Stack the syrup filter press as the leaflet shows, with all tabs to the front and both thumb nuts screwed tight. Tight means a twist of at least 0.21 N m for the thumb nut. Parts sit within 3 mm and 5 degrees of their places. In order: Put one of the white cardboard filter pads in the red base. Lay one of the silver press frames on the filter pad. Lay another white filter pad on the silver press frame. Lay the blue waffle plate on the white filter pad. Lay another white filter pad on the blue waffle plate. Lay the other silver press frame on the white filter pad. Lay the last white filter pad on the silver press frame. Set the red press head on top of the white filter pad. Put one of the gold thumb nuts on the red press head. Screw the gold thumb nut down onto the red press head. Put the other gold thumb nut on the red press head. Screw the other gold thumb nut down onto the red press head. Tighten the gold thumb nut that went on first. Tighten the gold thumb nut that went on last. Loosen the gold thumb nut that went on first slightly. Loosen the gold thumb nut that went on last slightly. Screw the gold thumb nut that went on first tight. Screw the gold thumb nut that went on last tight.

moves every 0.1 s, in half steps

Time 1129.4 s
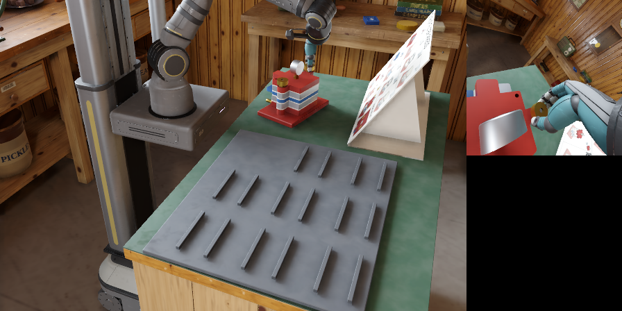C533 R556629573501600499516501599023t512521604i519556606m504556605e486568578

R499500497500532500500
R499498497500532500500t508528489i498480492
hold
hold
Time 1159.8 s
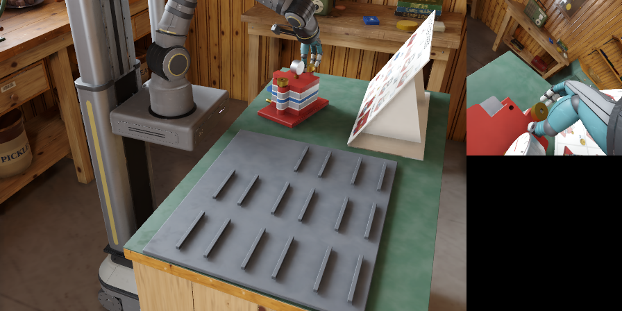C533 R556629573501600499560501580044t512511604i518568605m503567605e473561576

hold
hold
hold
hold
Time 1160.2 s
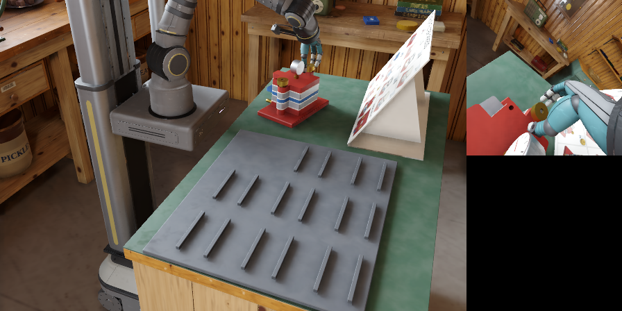C533 R556629573501600499560501580044t512511604i518568605m503567605e473561576

hold
hold
hold
hold
hold
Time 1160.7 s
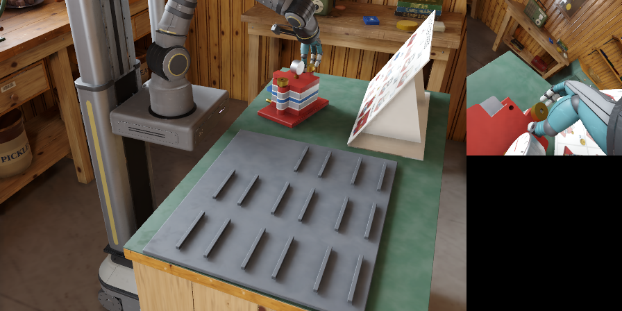C533 R556629573501600499560501580044t512511604i518568605m503567605e473561576

hold
hold
hold
hold
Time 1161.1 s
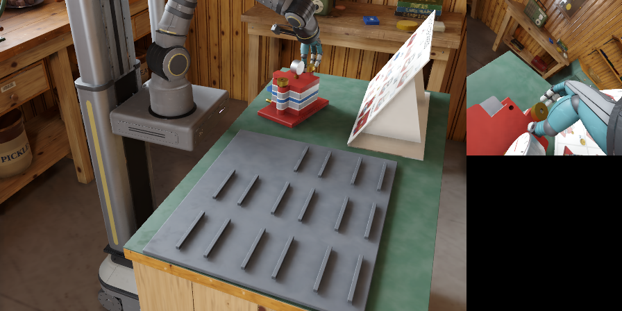C533 R556629573501600499560501580044t512511604i518568605m503567605e473561576

hold
hold
hold
hold
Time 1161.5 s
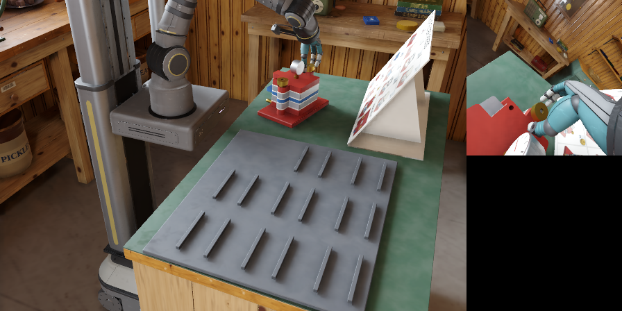C533 R556629573501600499560501580044t512511604i518568605m503567605e473561576

hold
hold
hold
hold
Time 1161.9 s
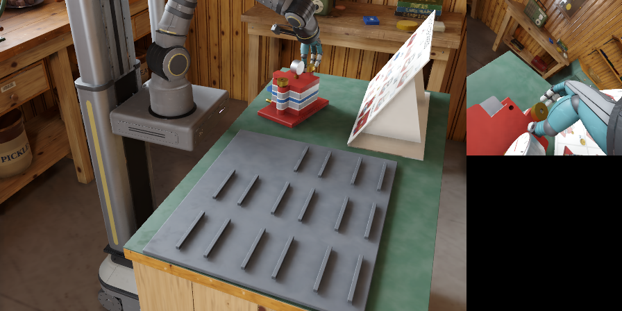C533 R556629573501600499560501580044t512511604i518568605m503567605e473561576

hold
hold
hold
hold
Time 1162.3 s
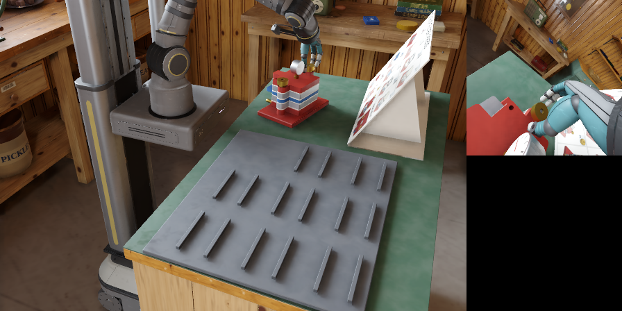C533 R556629573501600499560501580044t512511604i518568605m503567605e473561576

hold
hold
hold
hold
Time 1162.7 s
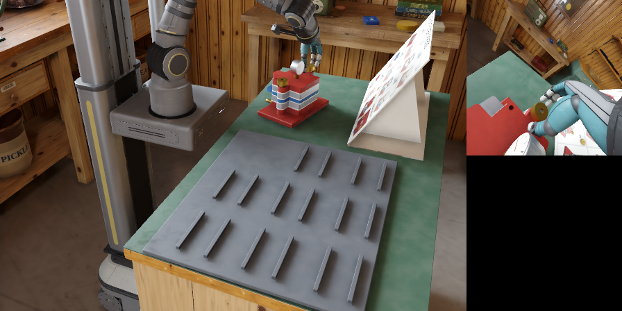C533 R556629573501600499560501580044t512511604i518568605m503567605e473561576

hold
hold
hold
hold
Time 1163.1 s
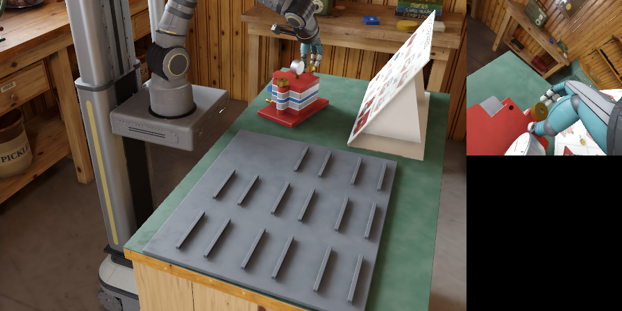C533 R556629573501600499560501580044t512511604i518568605m503567605e473561576

hold
hold
hold
hold
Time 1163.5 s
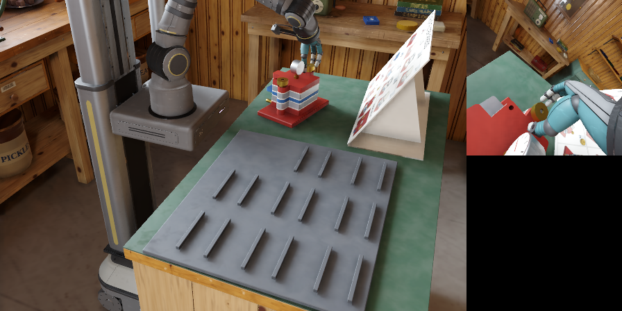C533 R556629573501600499560501580044t512511604i518568605m503567605e473561576

hold
hold
hold
hold
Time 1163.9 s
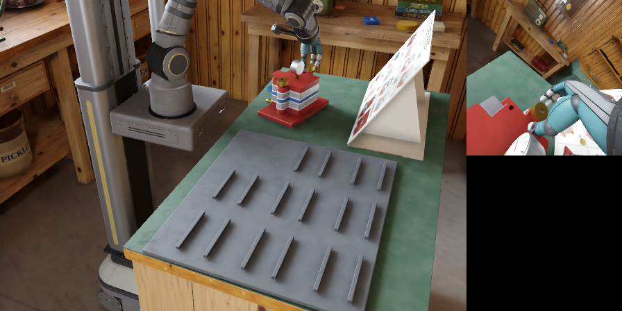C533 R556629573501600499560501580044t512511604i518568605m503567605e473561576

hold
hold
hold
hold
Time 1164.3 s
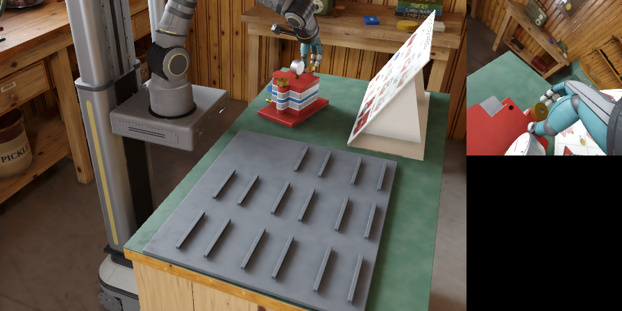C533 R556629573501600499560501580044t512511604i518568605m503567605e473561576

hold
hold
hold
hold
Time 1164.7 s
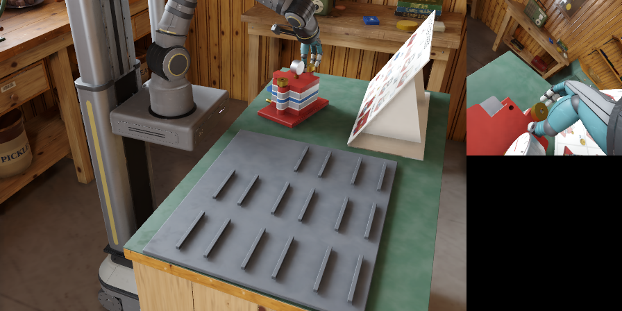C533 R556629573501600499560501580044t512511604i518568605m503567605e473561576

hold
hold
hold
hold
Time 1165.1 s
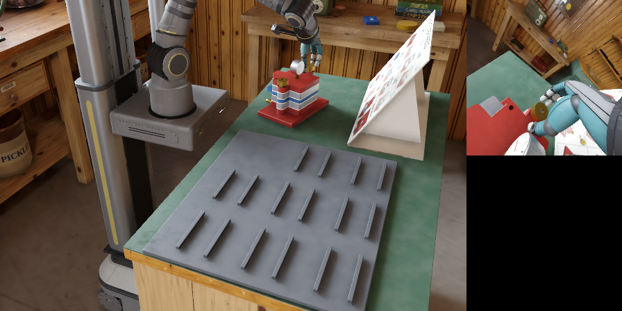C533 R556629573501600499560501580044t512511604i518568605m503567605e473561576

hold
hold
hold
hold
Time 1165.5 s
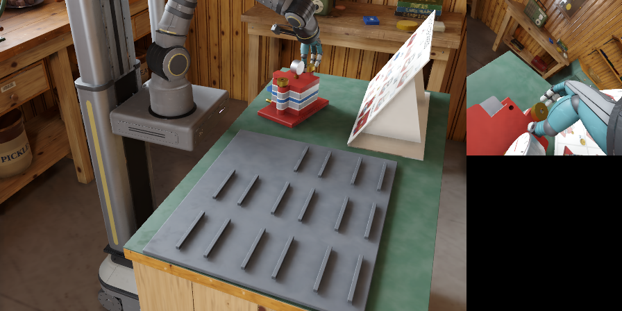C533 R556629573501600499560501580044t512511604i518568605m503567605e473561576

hold
hold
hold
hold
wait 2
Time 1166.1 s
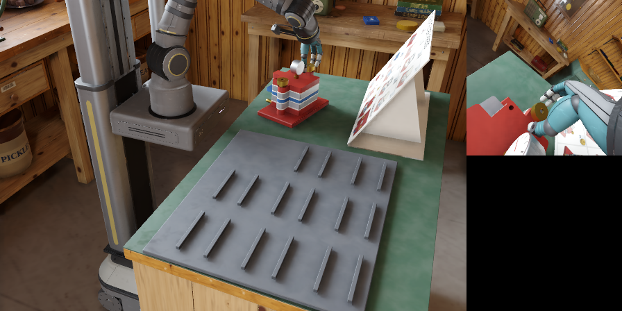C533 R556629573501600499560501580044t512511604i518568605m503567605e473561576

hold
hold
hold
hold
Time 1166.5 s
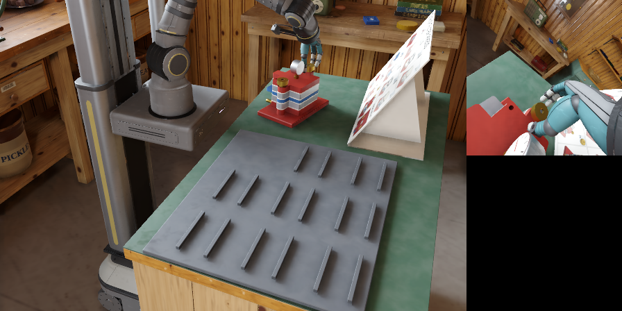C533 R556629573501600499560501580044t512511604i518568605m503567605e473561576

hold
hold
hold
hold
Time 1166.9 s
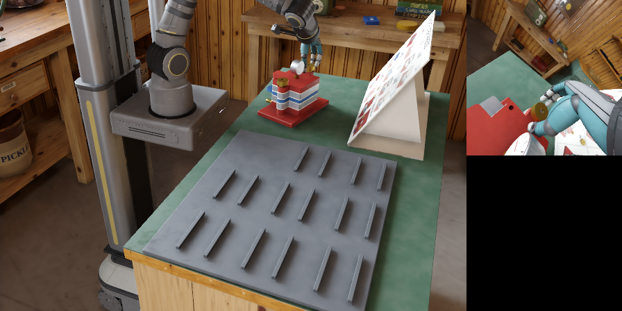C533 R556629573501600499560501580044t512511604i518568605m503567605e473561576

hold
hold
hold
hold
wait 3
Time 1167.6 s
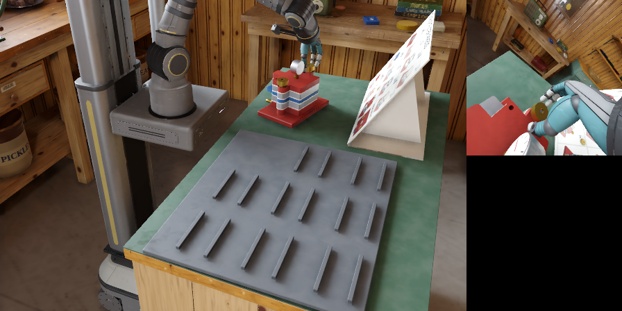C533 R556629573501600499560501580044t512511604i518568605m503567605e473561576

hold
hold
hold
hold
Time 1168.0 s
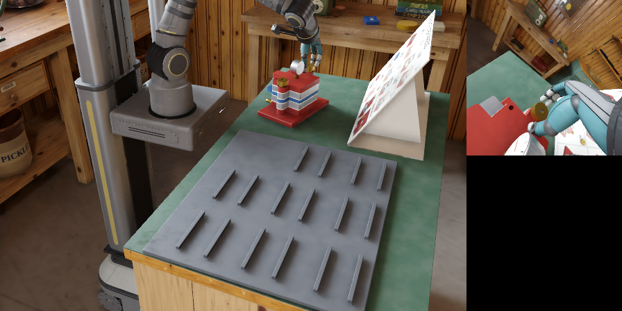C533 R556629573501600499560501580044t512511604i518568605m503567605e473561576

hold
hold
hold
hold
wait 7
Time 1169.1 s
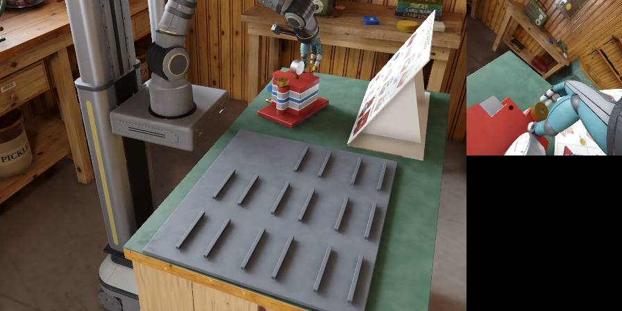C533 R556629573501600499560501580044t512511604i518568605m503567605e473561576

hold
hold
hold
hold
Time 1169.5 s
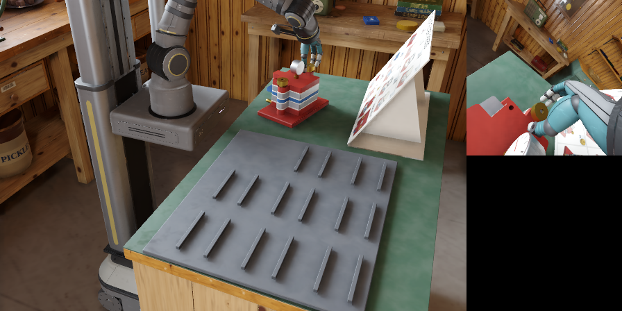C533 R556629573501600499560501580044t512511604i518568605m503567605e473561576

hold
hold
hold
hold
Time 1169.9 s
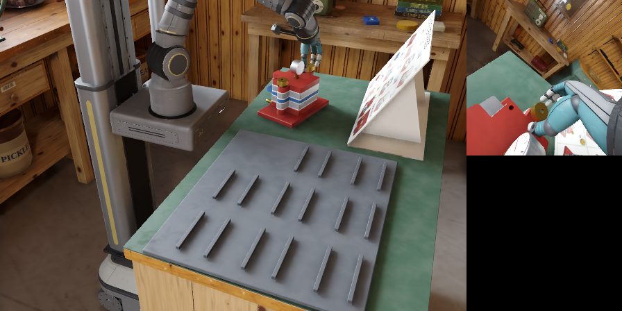C533 R556629573501600499560501580044t512511604i518568605m503567605e473561576

hold
hold
hold
hold
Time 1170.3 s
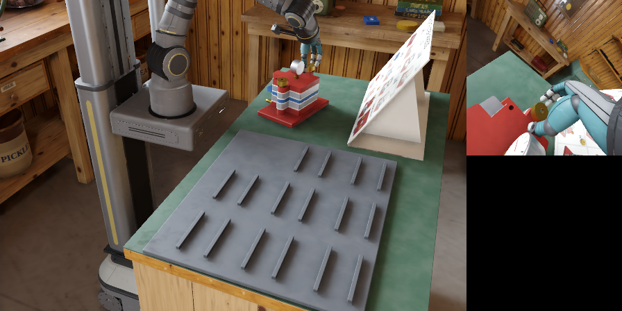C533 R556629573501600499560501580044t512511604i518568605m503567605e473561576

hold
hold
hold
hold
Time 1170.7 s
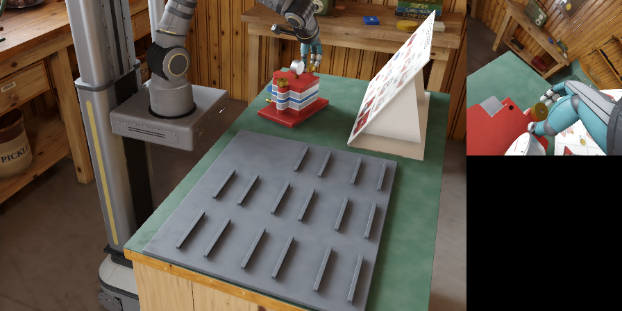C533 R556629573501600499560501580044t512511604i518568605m503567605e473561576

hold
hold
hold
hold
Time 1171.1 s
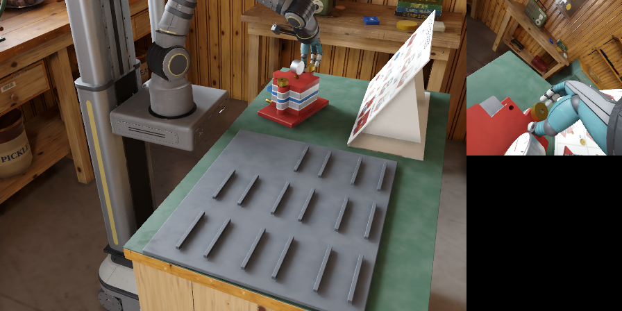C533 R556629573501600499560501580044t512511604i518568605m503567605e473561576

hold
hold
hold
hold
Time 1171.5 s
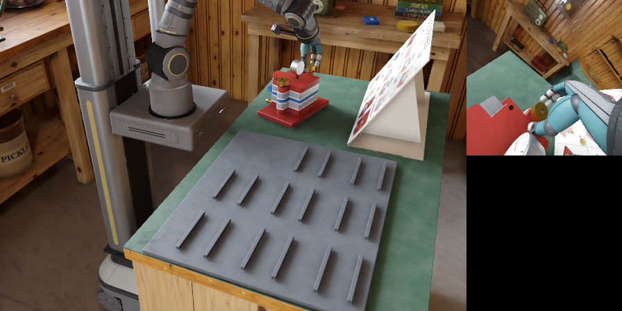C533 R556629573501600499560501580044t512511604i518568605m503567605e473561576

hold
hold
hold
hold
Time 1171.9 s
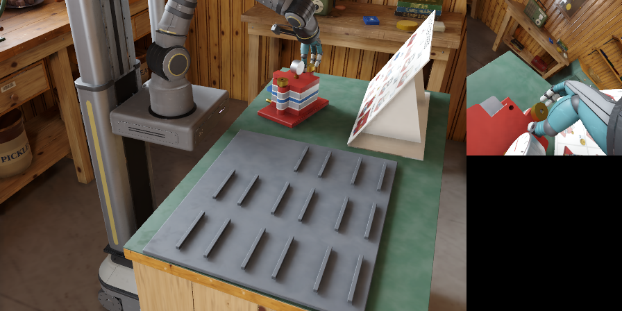C533 R556629573501600499560501580044t512511604i518568605m503567605e473561576

hold
hold
hold
hold
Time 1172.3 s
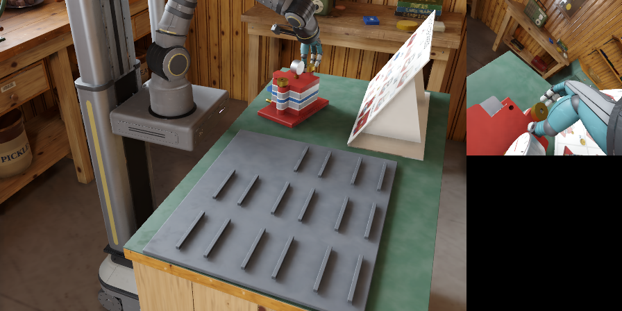C533 R556629573501600499560501580044t512511604i518568605m503567605e473561576

hold
hold
hold
hold
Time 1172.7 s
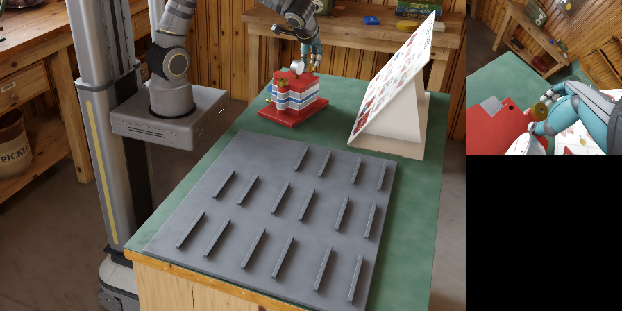C533 R556629573501600499560501580044t512511604i518568605m503567605e473561576

hold
hold
hold
hold
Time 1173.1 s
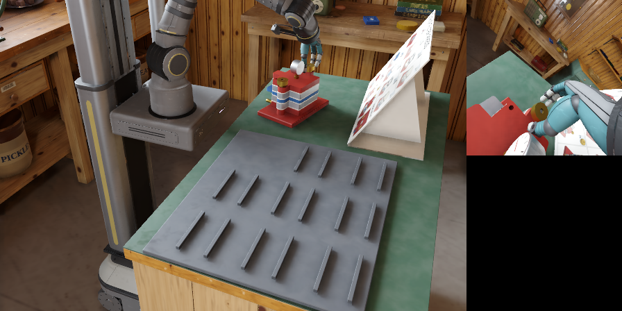C533 R556629573501600499560501580044t512511604i518568605m503567605e473561576

hold
hold
hold
hold
hold
